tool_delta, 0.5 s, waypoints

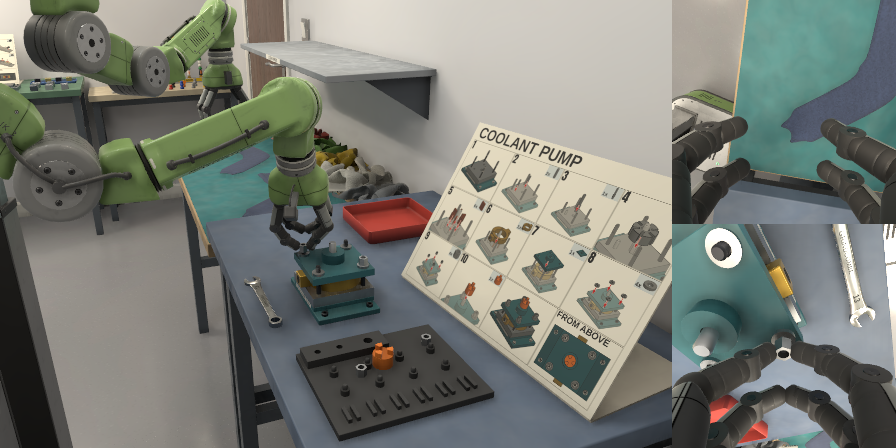R -58 384 888, 3 93 37, -100 0 7, 8, tips 18 -12 146, 18 12 146, -18 7 143, -18 -6 144. L -280 311 1434, 0 100 0, 86 0 51, 55, tips 19 35 146, 18 -36 146, -18 -35 147, -18 35 146. Base. Camera 481, 0 38 93, 100 1 0

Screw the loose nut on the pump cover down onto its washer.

R508487497551500628492t500507497i499489496m500498499r500502499 L500500500t500500500i500499500m500500500r500500500 B500500500
